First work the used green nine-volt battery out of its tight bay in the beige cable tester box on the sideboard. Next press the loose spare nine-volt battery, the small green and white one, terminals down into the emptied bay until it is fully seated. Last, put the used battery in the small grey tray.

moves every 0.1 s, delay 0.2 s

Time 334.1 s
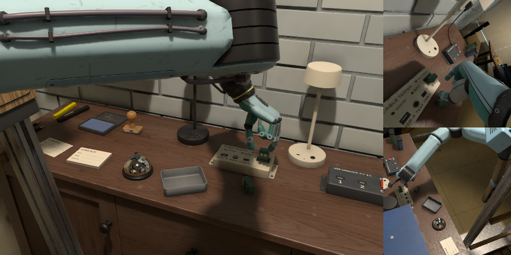C528 R545612438496598482599501485019t515523624i515571626m507543574r490540566l479539559e516523361

R482512470511480500500
R483512474510482500500
R487509479507486500500
R491506487505491500500
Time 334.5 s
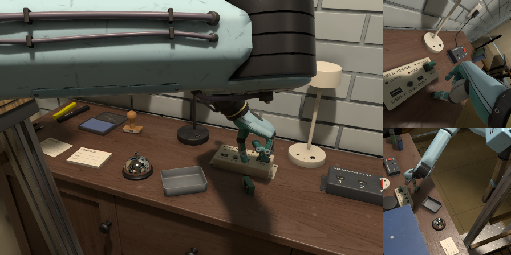C528 R540616429499600493600501509019t515523624i515571626m507543574r490540566l479539559e520522341

R495503493
R497501498501498500500
hold
hold
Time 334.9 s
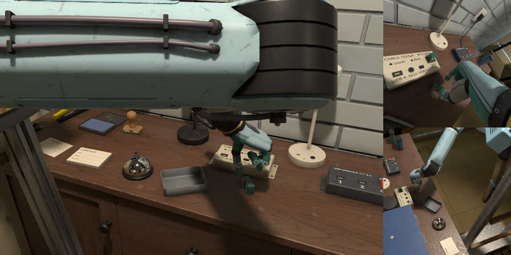C528 R537619423500600500597500522019t515523624i515571626m507543574r490540566l479539559e521522331

hold
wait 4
R500506501t500502500i500497500
R500514501t500507499i500493499m500500498r500500499l500501499e500512500
R500522501500499500500t500501500i500499500m500501500r499500500l500501500e499519503
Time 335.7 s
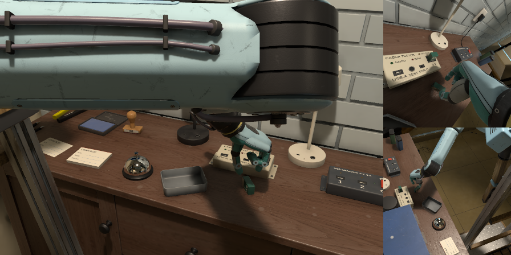C528 R536619423500600500597500523019t515523624i515571626m507543574r490540566l479539559e521522331

R499524500e499520501
R499521500r500500501l500500501
R499515500500499500500t500501500i500498500
R499509500t500505500i500495500
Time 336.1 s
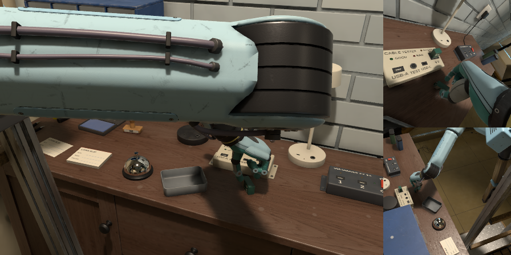C528 R537626424500600500597500523016t515525624i515569626m507544574r490540566l478540559e521527332

R499505500i500494500
Rt500505500i500494500
Rt500504500i500494500
Rt500504500i500494500
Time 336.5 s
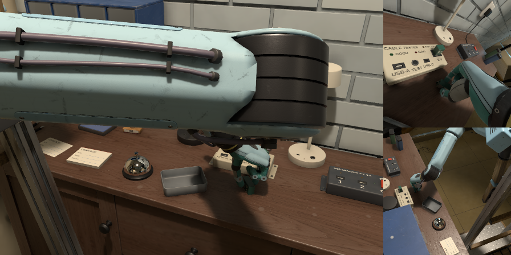C528 R537629424500600500597500524009t515529624i515564626m507544574r490540566l478539560e521530332

Rt500502500i500499500
Rt501513496i502486495m500499499r500500498l501500499
Rt503526489i505473487m500500497r500500497l501500497
Rt505536482i508464480
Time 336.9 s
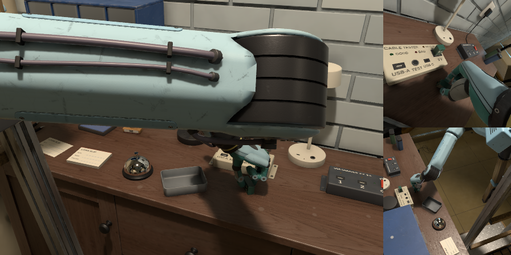C528 R537629424500600500597500524006t515531625i515561626m507544574r490540566l478539560e521530332

Rt504535483m500500497r500500497l501500497
Rt504535483m500500497r500500497
Rm500500497r500500497l500500498
Rm500500497r500500497l500500498
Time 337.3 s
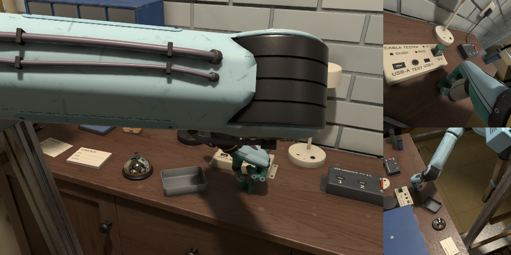C528 R536629424500600500597500524003t515534624i516559625m507544571r490540563l479539556e521530332

hold
R499493499m500500497r500501497l500501498
R499482499
R492469500m500500497l500501498
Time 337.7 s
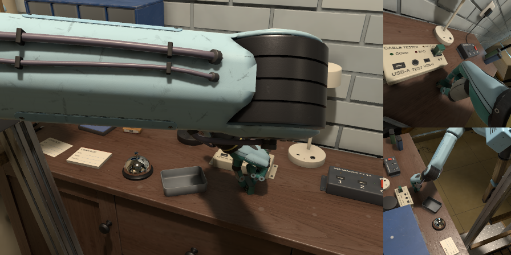C528 R536629424500600500597500524003t515534624i516559625m507544568r490540559l479540554e521530332

R481459502m500500497r499501498e501476498
R464462504
R448473505
R437486506t505535483m500501499r500502499l500501499e499498519
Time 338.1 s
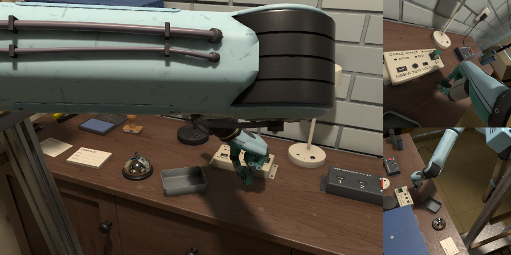C528 R533620424500600500597500524003t515534624i516559625m507544564r490541557l479541552e521524331

R432495506e498507525
R433501505e498513526
R437504505e496516530
R448507504e496516527
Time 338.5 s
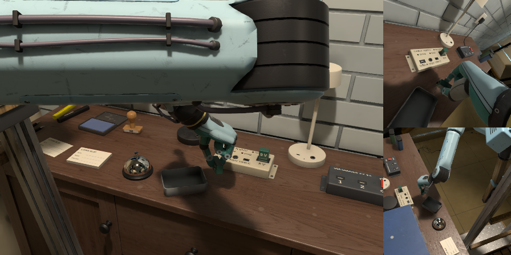C528 R516615426500600500597500524003t515534624i516559625m507545563r490543556l478542551e521522336

R462508503
R477506502
R488503501
hold
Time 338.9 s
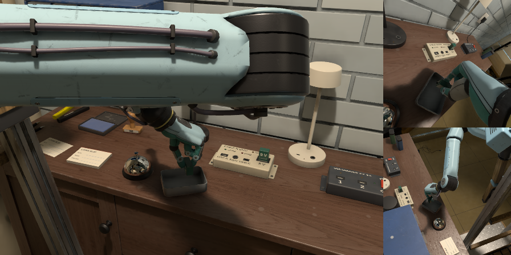C528 R498617427500600500597500524003t515534624i516559625m507545563r490543556l478542551e520527345

R498500500
hold
hold
hold
hold
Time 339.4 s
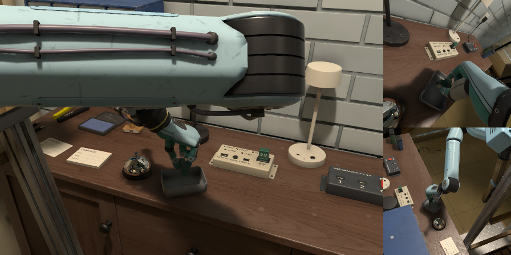C528 R496618427500600500597500524003t515534624i516559625m507545563r490543556l478542551e519528347

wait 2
R500506499t502519493i503481492
R500514499t501500500i500499500
R500521499t500499500i500501500
R499522500e498517502
R499520500
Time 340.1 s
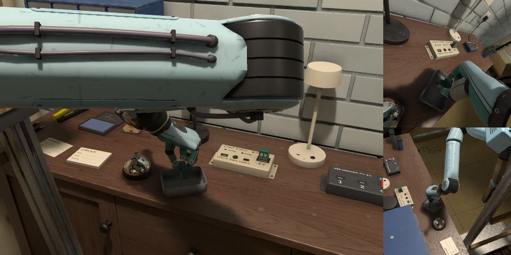C528 R496621427500600500597500524006t515532624i515560626m507545563r490543556l478542551e519529347

R499515500
R499509500
R499505499t500502499i500498499
hold
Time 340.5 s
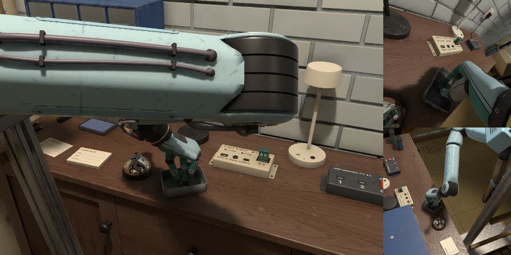C528 R496627427500600500597500524007t515531624i515561626m507545563r490543556l478542551e518534347

R500501500t500502500i500497500m499498512r500497510l501497509
R500500500t501509498i502491497m499498510r500497509l501497508
Rt502518495i503482494m500499505r500499505l501499504
Rt502524491i504477490m500500497r500501497l500501498
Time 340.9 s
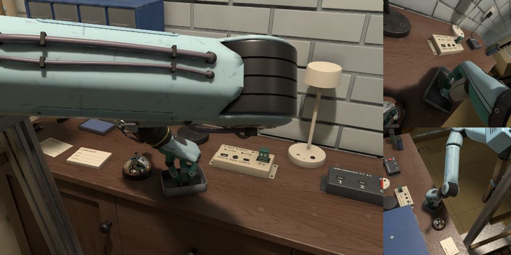C528 R496629427500600500597500524006t515531624i515561626m506543569r490541561l479539555e518535348

Rt502521492i503480492r500500497l501500497
R499499500t501510497i501490497m499500500r500499500l501500500
R499499500499500499500t501499501i499500500m500500503r500500502l500500502
R499498500498500499500t501499500i500501500m500500502r500500502l500500502
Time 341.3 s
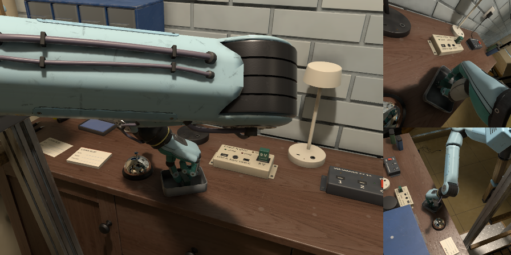C528 R496629427500600500597500524003t514533624i517559625m506543569r490541561l479539555e518535348

Rt501499500m500500502
R499493500500500500500t501499500i499501500r500500501
R499483500t501499500
R498468498502500501500t500498500i499502500e504482489
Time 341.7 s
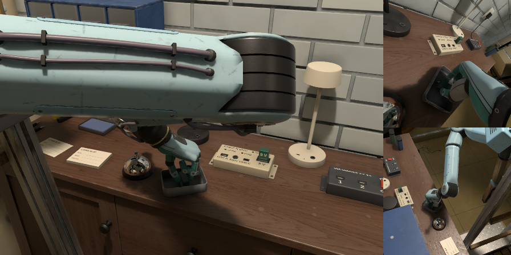C528 R496628427501600498597500524006t515531624i516561626m506543571r490540563l479539557e518535349

R498453495t500495500i500506500l500500501e505471486
R495443490501500500500t500491500i500509500m500500501r500500501e505466483
R493439483t500491500i500510500m500500502r500500502l500500501
R490444480i499507500l500500501
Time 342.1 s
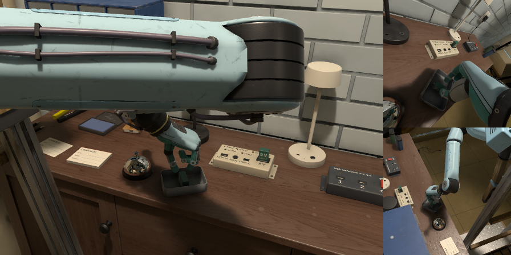C528 R495618426500600500597500524012t515527624i516565626m506543572r490540564l479539558e519530346

R491453480
R493468485e501478486
R496482491
hold
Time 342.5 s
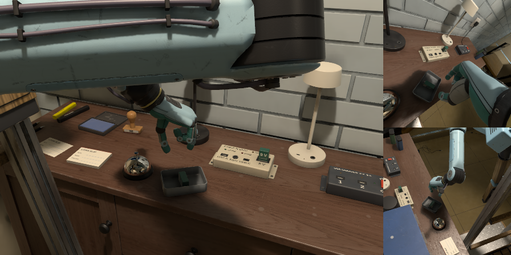C528 R493602421500600500597500524023t515520624i515574626m506543574r490540566l479539559e520517340

R499497499
hold
hold
hold
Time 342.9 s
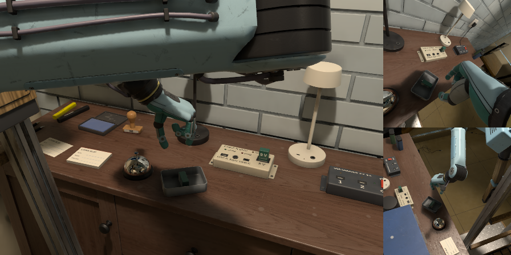C528 R492597419500600500597500524024t515520624i515574626m506543574r490540566l479539559e520514338

hold
hold
hold
hold
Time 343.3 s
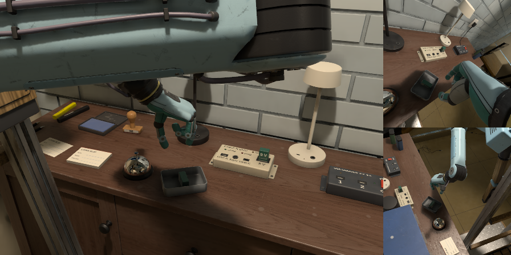C528 R493597419500600500597500524024t515520624i515574626m506543574r490540566l479539559e520514338

hold
hold
hold
hold
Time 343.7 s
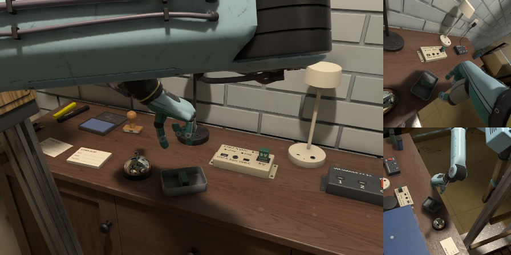C528 R493597419500600500597500524024t515520624i515574626m506543574r490540566l479539559e520514338

done
